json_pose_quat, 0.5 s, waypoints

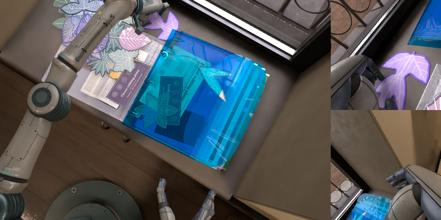R 503 39 1085, 57 73 -38, 77 -63 -7, 93, tips 15 -10 122, 21 103 119, 4 105 123, -13 105 119, -28 101 98. L 680 581 798, 0 0 -100, -99 -16 0, 19, tips 16 -20 106, 17 -74 105, 7 -32 70, -8 -28 64, -17 -31 56. Camera 474 90 1821, 9 18 -98, 89 -45 0
{"right": {"position": [0.503, 0.039, 1.085], "rotation": [0.265, -0.759, -0.336, -0.491], "gripper": 0.093, "thumb": [0.015, -0.010, 0.122], "index": [0.021, 0.103, 0.119], "middle": [0.004, 0.105, 0.123], "ring": [-0.013, 0.105, 0.119], "little": [-0.028, 0.101, 0.098]}, "left": {"position": [0.680, 0.581, 0.798], "rotation": [0.002, -0.760, 0.650, 0.001], "gripper": 0.019, "thumb": [0.016, -0.020, 0.106], "index": [0.017, -0.074, 0.105], "middle": [0.007, -0.032, 0.070], "ring": [-0.008, -0.028, 0.064], "little": [-0.017, -0.031, 0.056]}}

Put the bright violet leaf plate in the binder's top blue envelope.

{"right": {"position": [0.503, 0.040, 1.085]}, "left": {"position": [0.680, 0.582, 0.804], "rotation": [0.003, -0.778, 0.628, 0.001], "gripper": 0.004, "thumb": [0.016, -0.027, 0.104], "index": [0.018, -0.067, 0.104], "ring": [-0.009, -0.029, 0.062], "little": [-0.016, -0.031, 0.057]}}
